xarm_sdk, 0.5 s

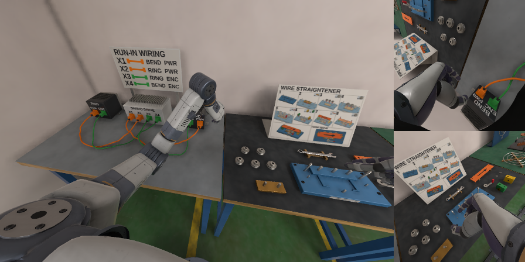R 514 -307 221, 36 60 -71, 70 -68 -21, 23, tips 15 20 124, 15 73 125, 6 43 74, -10 40 66, -22 39 60. L 634 185 171, 53 46 -71, -11 87 49, 28, tips 15 -17 124, 15 -77 125, 6 -43 74, -10 -40 66, -21 -39 60. Base. Head 23 41. Camera 128 33 546, 69 29 -66, 39 -92 0
right.set_servo_cartesian([514.0, -306.6, 221.3, -163.5, -42.0, 34.8])
right.set_gripper_position(202)
right.move_thumb(15.3, 20.4, 124.0)
right.move_index(15.0, 73.1, 125.4)
right.move_middle(6.1, 43.3, 74.1)
right.move_ring(-9.9, 40.4, 66.2)
right.move_little(-21.6, 39.5, 59.6)
left.set_servo_cartesian([633.8, 185.0, 171.0, 145.6, 30.5, 168.0])
left.set_gripper_position(251)
left.move_thumb(14.8, -16.9, 123.9)
left.move_index(14.9, -77.3, 125.3)
left.move_middle(6.4, -43.3, 74.5)
left.move_ring(-9.7, -40.0, 65.6)
left.move_little(-21.2, -39.2, 59.6)
base.move(0.0, 0.0, 0.0)
head.move(22.9, 41.3)

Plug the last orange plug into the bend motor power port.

right.set_servo_cartesian([513.8, -306.6, 221.2, -163.5, -42.0, 34.8])
right.set_gripper_position(201)
right.move_thumb(15.4, 20.3, 124.0)
right.move_index(14.9, 73.1, 125.3)
right.move_middle(6.0, 43.3, 74.2)
right.move_ring(-9.9, 40.4, 66.3)
right.move_little(-21.5, 39.5, 59.7)
left.set_servo_cartesian([596.4, 192.0, 209.5, 166.1, 38.0, 178.1])
left.set_gripper_position(270)
left.move_thumb(14.8, -15.3, 123.9)
left.move_index(15.0, -77.6, 125.3)
left.move_middle(6.4, -43.3, 74.6)
left.move_ring(-9.7, -40.1, 65.7)
left.move_little(-21.0, -39.1, 59.5)
head.move(23.0, 41.3)
